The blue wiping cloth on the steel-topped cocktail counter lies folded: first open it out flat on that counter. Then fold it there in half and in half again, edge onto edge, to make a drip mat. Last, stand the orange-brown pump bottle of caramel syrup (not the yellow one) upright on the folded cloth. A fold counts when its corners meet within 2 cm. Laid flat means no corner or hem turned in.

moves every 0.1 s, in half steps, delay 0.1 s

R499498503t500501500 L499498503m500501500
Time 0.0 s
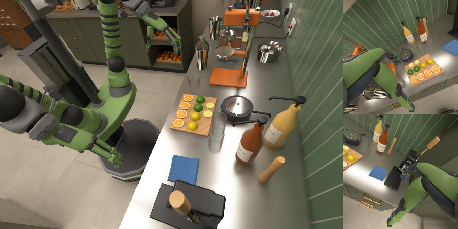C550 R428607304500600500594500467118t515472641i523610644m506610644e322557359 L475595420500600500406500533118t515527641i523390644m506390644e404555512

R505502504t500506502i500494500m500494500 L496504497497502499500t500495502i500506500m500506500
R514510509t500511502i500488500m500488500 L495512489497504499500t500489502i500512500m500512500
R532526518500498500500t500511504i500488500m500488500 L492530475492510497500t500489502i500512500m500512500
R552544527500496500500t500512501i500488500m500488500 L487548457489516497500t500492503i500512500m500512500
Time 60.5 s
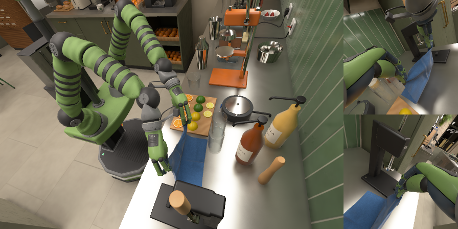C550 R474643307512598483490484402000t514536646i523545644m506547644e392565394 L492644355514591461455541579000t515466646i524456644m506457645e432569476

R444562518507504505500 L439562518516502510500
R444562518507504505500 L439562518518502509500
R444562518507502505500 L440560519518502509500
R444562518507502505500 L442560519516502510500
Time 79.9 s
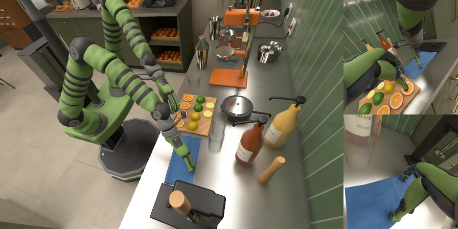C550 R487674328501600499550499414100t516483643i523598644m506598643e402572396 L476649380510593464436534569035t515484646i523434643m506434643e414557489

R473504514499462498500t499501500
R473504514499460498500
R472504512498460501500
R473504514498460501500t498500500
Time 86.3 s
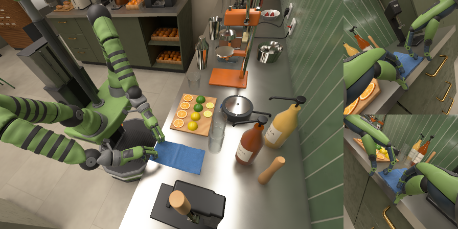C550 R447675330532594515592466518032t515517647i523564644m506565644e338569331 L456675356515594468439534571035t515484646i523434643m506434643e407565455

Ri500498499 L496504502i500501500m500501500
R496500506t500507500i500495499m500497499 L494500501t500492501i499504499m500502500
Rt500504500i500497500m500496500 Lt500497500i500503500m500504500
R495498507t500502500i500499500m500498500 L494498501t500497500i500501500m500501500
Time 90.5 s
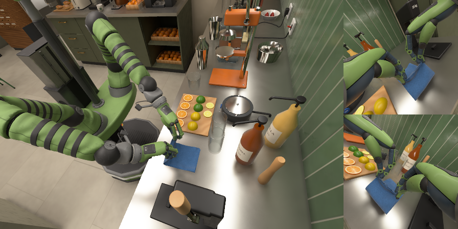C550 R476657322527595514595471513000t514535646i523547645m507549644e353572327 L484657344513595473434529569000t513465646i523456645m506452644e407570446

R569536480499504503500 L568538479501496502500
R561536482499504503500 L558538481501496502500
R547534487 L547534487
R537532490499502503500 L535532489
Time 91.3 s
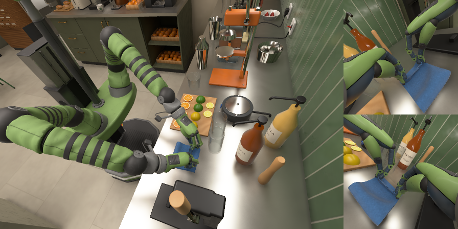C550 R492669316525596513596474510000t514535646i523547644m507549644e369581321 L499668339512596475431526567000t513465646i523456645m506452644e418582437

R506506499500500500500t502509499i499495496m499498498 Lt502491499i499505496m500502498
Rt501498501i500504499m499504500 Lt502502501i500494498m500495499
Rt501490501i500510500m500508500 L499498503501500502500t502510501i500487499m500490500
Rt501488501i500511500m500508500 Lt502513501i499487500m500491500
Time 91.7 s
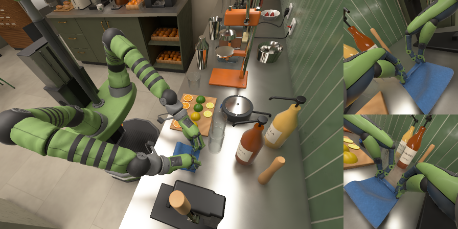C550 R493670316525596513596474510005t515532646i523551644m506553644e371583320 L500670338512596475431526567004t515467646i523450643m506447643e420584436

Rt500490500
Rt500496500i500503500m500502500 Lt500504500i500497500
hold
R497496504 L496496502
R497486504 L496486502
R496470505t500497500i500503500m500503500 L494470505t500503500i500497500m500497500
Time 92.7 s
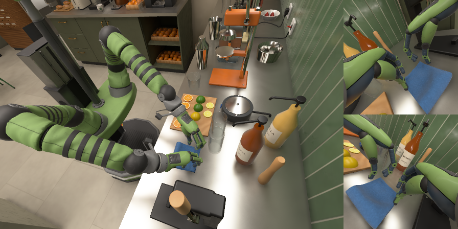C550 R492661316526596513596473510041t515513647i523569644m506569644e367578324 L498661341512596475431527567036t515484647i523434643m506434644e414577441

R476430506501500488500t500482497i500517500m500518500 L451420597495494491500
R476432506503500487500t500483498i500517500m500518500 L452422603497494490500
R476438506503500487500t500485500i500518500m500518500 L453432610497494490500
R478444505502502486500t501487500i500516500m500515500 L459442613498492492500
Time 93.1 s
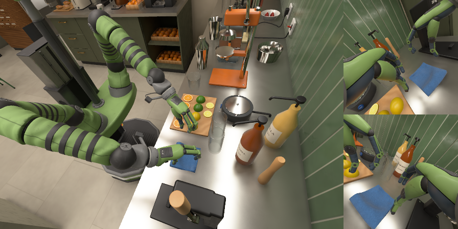C550 R489651317532594514594467510080t515493644i523588644m506589644e361575326 L492649355518594472430532564037t515485647i523433643m506433644e406566452

R482456505501502488500t500487498 L467460623499492494500
R485464506501504488500t500492498 L475472630500492496500
R489470505501504488500 L482482635502492495500
R488472506501504488500 L482484635502492495500
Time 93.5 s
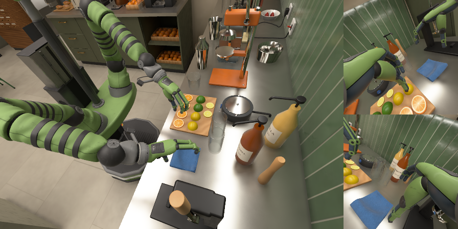C550 R486642317540591514591459508111t515478643i523604644m506604644e353572327 L486641378524593472429536560037t515485647i523433643m506433644e395555474

R487472505501504488500 L482486635502492495500
R487474505501504488500 L481486633500492496500
R489476505499504489500 L485488624500494496500e469488601
R491478505500504491500 L486488613501494497500e469492592
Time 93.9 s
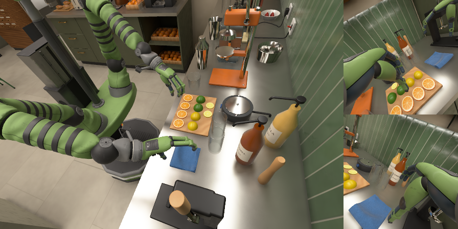C550 R484637318546588513588453505111t515478643i523604644m506604644e348571327 L484638401528592473427539556037t515485647i523433643m506433644e389552492

R491480505500504491500 L488490603503494496500e470496581
R493482504501504493500 L489490591503494496500e468500568
R493482504501502493500 L488492582e467502558
R494484505501502493500 L490492577501496497500
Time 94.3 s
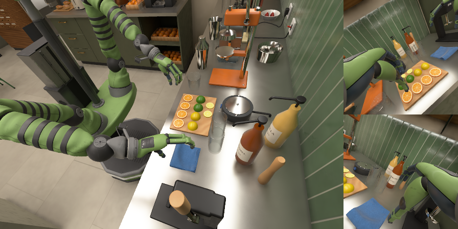C550 R483634318550586512586449504111t515478643i523604644m506604644e345571327 L482637416531592474426540555037t515485647i523433643m506433644e386551503

R493486504 L492492563501496497500
R495490503500502496500 L492494547
R496492502 L495496530
R497494504501500497500 L497498524500498500500e484502504
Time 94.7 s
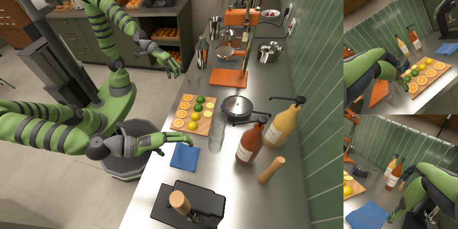C550 R483632318553584512584446503111t515478643i523604644m506604644e343572326 L481636427533591475426541553037t515485647i523433643m506433644e381552511

R497494504 L498496521499498498500e478500493
R497494504501500497500 L498494521e472500485
R496494502 L495496521e471498483
L496496522500498500500e471500483
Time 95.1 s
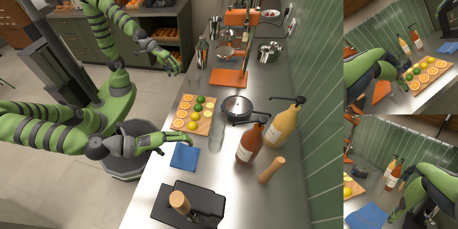C550 R483631319554583512584445502111t515478643i523604644m506604644e342572326 L481635431534591475426542552037t515485647i523433643m506433644e377552511

R496494502499500498500 L496498522e473500482
R496494502 L496496522e473500482
R496494502499502498500 L495496521e475500482
R497494504 L495496521501498497500e474500480
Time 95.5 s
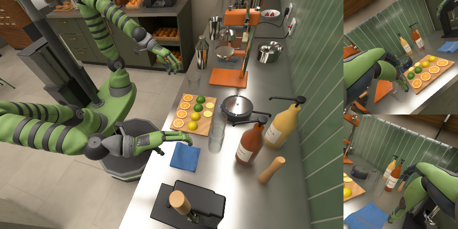C550 R482631318555583512583444502111t515478643i523604644m506604644e341572325 L481635435534591476425542552037t515485647i523433643m506433644e371552508

R496494505 L495498521e474502480
R495492503501500497500 L494498528e470504482
R495490503500500496500 L493496535e468504481
L494496532e474504484
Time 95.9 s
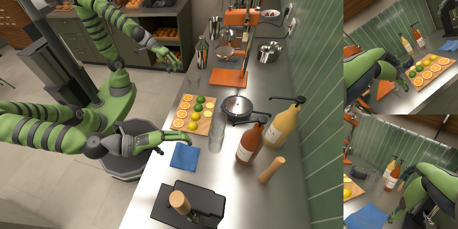C550 R482630319556582512583444502111t515478643i523604644m506604644e341572326 L480635438535591476425542551037t515485647i523433643m506433644e368552505

Le484502490
hold
hold
hold
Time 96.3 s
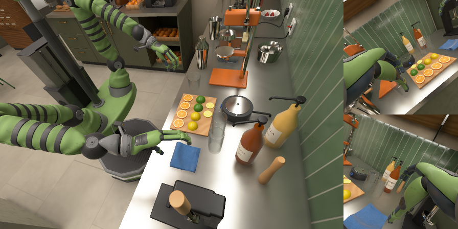C550 R482629319557581512582443501111t515478643i523604644m506604644e340573324 L480634442535591476425542551037t515485647i523433643m506433644e364553503

hold
R503496501500502500500
R508494498504506500500
R516490496506510499500
R525486492511516499500
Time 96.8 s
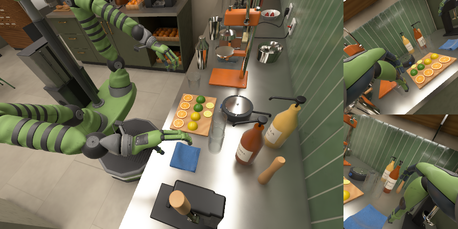C550 R483629318557581511582443499111t515478643i523604644m506604644e340573324 L480634442535591476425542551037t515485647i523433643m506433644e364553503

R536482491513520498500
R545480488519524497500
R554478486521528496500e531534464
R560478485525534496500e539538462
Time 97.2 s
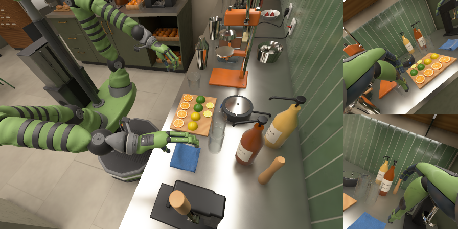C550 R489626316559580512580442485111t515478643i523604644m506604644e343576322 L480634442535591476425542551037t515485647i523433643m506433644e364553503

R565476487529538494500e548540462
R571476488532540492500e556542464
R575476488536544491500e566544466
R577480492539546489500e575548471
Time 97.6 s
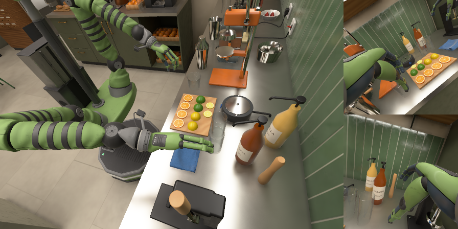C550 R501623313564576512572445458111t515478643i523604644m506604644e351582316 L480634441535591476425542551037t515485647i523433643m506433644e364553503

R577482496541550488500e582548476
R576488504541550488500e588548484
R573492510541552488500e596548494
R570498518540552486500e600546502
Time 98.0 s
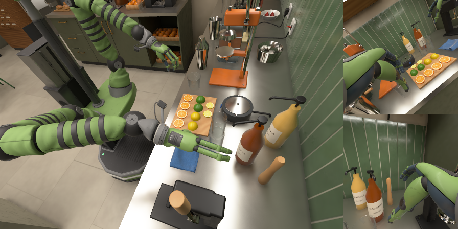C550 R515620312572569510552456427111t515478643i523604644m506604644e364589312 L480634441535591476425542551037t515485647i523433643m506433644e364553503

R564504523540552486500e603546512
R557508532537552485500e603542521
R549514538536552486500e602542528
R543516543531550486500e599538535
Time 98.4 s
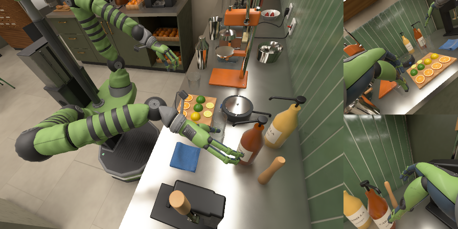C550 R527621315579561502523473407111t515478643i523604644m506604644e381597313 L480634442535591476425542551037t515485647i523433643m506433644e364553503

R533518546527548486500e593536540
R526518550523544488500e585534544
R518518552520540487500e577532546
R512516550517538489500e571528547
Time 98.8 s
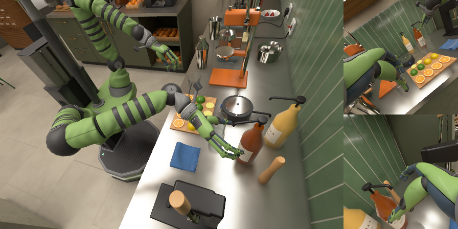C550 R533624323583554488492490401111t515478643i523604644m506604644e400605321 L480634442535591476425542551037t515485647i523433643m506433644e364553503

R507514548513534491500e561524545
R502512544510528493500e552520541
R500510536508522494500
R499508528506516495500
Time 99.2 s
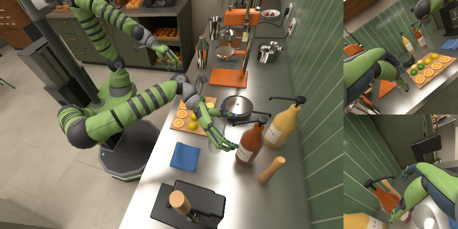C550 R534627330583551477474498403111t515478643i523604644m506604644e410608327 L480634442535591476425542551037t515485647i523433643m506433644e364553503

R498502519504512495500
hold
R498498505
hold
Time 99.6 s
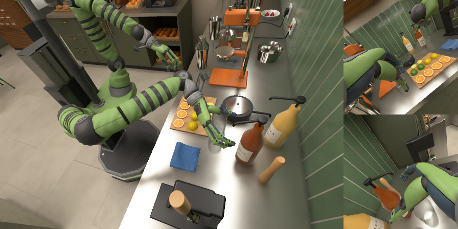C550 R534627332582550473469500405111t515478643i523604644m506604644e412609330 L480634442535591476425542551037t515485647i523433643m506433644e364553503

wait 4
R497498499
hold
hold
hold
R506504499
R516510496
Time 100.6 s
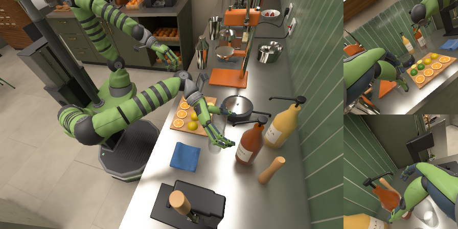C550 R534627332582550473469500405111t515478643i523604644m506604644e412609330 L480634442535591476425542551037t515485647i523433643m506433644e364553503

R531522491
R543528487
R549534486
R551534485
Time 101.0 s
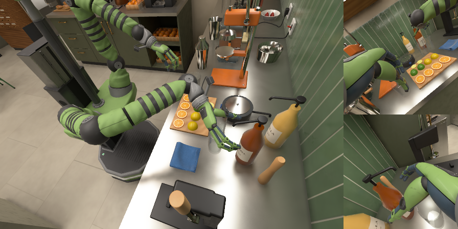C550 R540631330582550473469500405111t515478643i523604644m506604644e415612331 L480634442535591476425542551037t515485647i523433643m506433644e364553503

R553532484
R552532482
R553534484
R548532484e537542533
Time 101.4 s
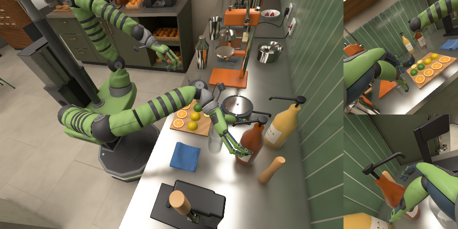C550 R551638327582550473469500405111t515478643i523604644m506604644e422619338 L480634442535591476425542551037t515485647i523433643m506433644e364553503

R541528488
R531522491
R518512495
hold
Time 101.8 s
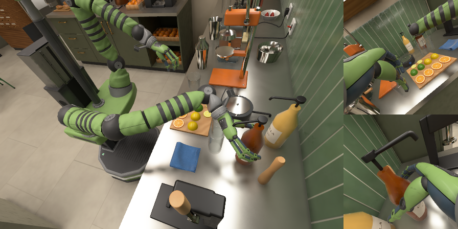C550 R557642325582550473469500405111t515478643i523604644m506604644e426623341 L480634442535591476425542551037t515485647i523433643m506433644e364553503

hold
Rt500502500i500498500m500498500
Rt500504500i500496500m500495500
Rt500504500
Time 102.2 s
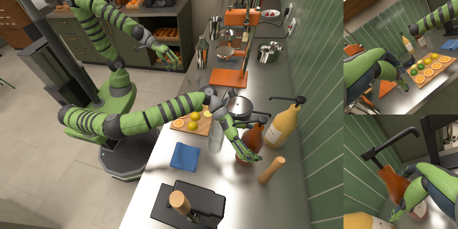C550 R557643325582550473469500405109t515479643i523603644m506603644e427624342 L480634442535591476425542551037t515485647i523433643m506433644e364553504

Rt500504500i500496500m500495500
Rt500504501i500496500m500495500
Rt500503502i500496500m500495500
Ri500496500m500495500
